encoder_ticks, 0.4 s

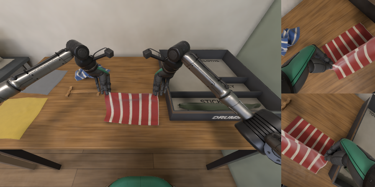R joints 53 27 -44 97 52 -99 49, 485 -73 135, -45 18 -88, 89 5 -45, 0, tips 15 48 124, 20 56 127, 3 49 126, -13 47 122, -28 49 110. L joints 65 47 -60 96 72 -85 42, 494 160 135, -46 -15 -88, -89 11 44, 0, tips 14 -41 126, 23 -50 126, 4 -50 127, -13 -46 122, -28 -49 109. Torso joints 282. Base. Head 0 43. Camera 120 0 535, 67 0 -74, 0 -100 0
2650,2356,1548,3149,2644,926,2606,0,15,48,124,20,56,127,3,49,126,-13,47,122,-28,49,110,2793,2579,1363,3145,2866,1084,2528,0,14,-41,126,23,-50,126,4,-50,127,-13,-46,122,-28,-49,109,282,0,0,2048,2047,2536

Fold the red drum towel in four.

2681,2312,1529,3014,2640,951,2545,0,18,70,114,19,39,120,5,41,122,-13,47,122,-27,50,110,2810,2498,1343,2996,2862,1081,2454,0,18,-68,115,20,-36,120,5,-41,123,-13,-47,122,-28,-49,109,282,0,0,2048,2047,2536
